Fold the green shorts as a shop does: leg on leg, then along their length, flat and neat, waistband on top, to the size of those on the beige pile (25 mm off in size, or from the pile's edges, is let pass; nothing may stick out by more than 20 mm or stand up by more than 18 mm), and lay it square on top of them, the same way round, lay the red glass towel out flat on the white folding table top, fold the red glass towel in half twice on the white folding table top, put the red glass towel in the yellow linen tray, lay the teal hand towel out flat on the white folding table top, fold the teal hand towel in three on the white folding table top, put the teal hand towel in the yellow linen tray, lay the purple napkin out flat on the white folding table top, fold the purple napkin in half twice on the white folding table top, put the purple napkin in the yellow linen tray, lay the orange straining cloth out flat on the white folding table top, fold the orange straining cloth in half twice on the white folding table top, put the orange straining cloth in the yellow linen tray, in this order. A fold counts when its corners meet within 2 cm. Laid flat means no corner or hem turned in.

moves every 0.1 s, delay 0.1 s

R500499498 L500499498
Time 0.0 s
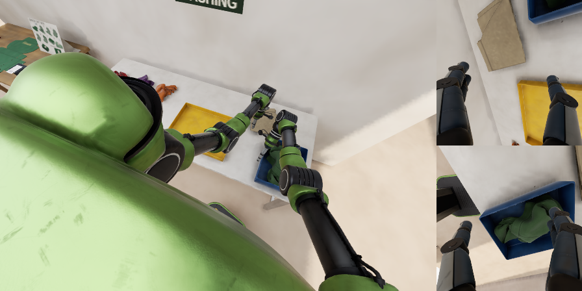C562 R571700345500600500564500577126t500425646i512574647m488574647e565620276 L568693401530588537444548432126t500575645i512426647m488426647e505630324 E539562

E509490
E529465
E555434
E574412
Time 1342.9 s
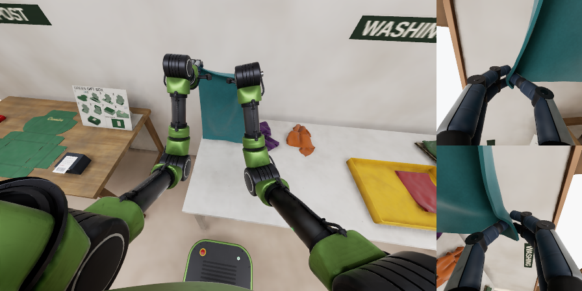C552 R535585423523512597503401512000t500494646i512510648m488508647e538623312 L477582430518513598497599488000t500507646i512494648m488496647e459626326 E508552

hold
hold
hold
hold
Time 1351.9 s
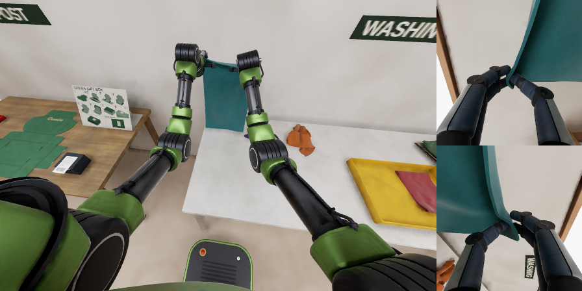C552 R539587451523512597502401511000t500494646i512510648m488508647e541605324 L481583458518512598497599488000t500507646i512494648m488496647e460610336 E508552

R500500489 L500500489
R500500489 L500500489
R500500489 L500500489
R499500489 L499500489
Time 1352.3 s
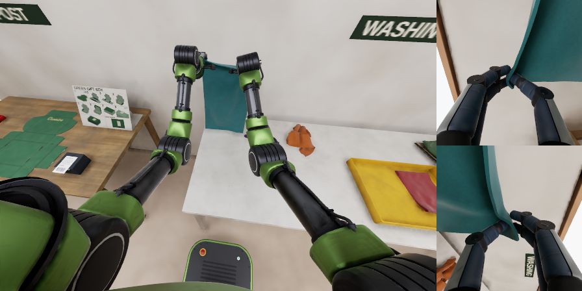C552 R538588448523512597502401511000t500494646i512510648m488508647e540608322 L480584455518512598497599488000t500507646i512494648m488496647e460613335 E508552

R499500489 L499500489
R499500489 L499500489
R499500489 L499500489
R499500489 L499500489
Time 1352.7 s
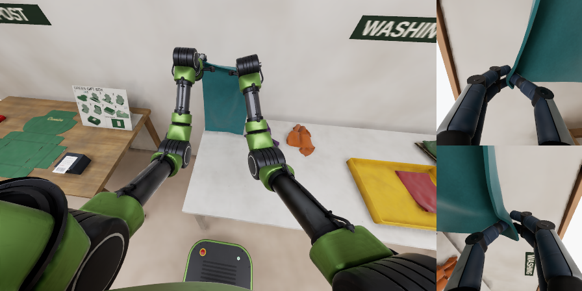C552 R538588444523512597502401511000t500494646i512510648m488508647e540611320 L480584452518512598497599488000t500507646i512494648m488496647e460615333 E508552

R499500488 L499500489
R499501488 L499500489
R499501489 L499500489
R499500489 L500500489
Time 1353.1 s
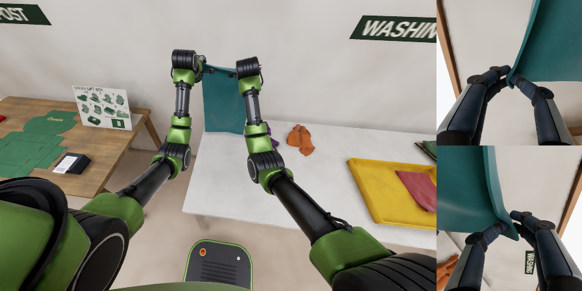C552 R537589441523511597502401511000t500494646i512510648m488508647e540614319 L479585448518512598497599488000t500507646i512494648m488496647e460618331 E508552

R500500489 L500500489
R500500489 L499501489
R500500489 L499501489
R499500491 L499500491
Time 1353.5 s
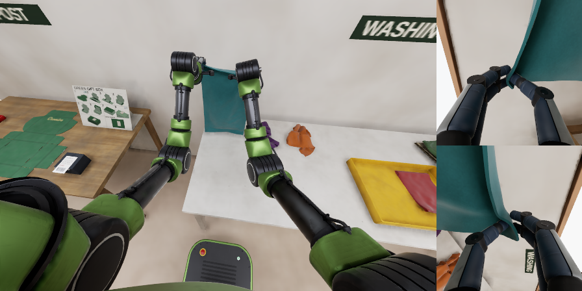C552 R537589437523512597502401511000t500494646i512510648m488508647e540616317 L479585445518512598497599488000t500507646i512494648m488496647e460620330 E508552

R500500492 L500499493
R500500495
hold
hold
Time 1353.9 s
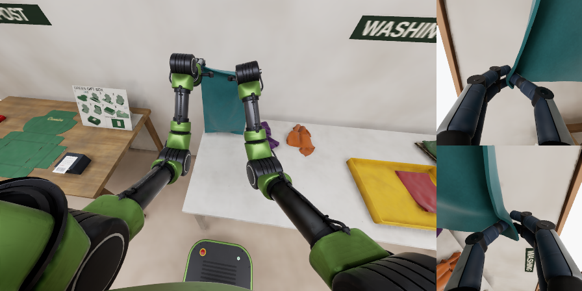C552 R537590435523512597502401511000t500494646i512510648m488508647e540618316 L479585443518512598498599488000t500507646i512494648m488496647e460622329 E508552

L500499498
hold
hold
hold
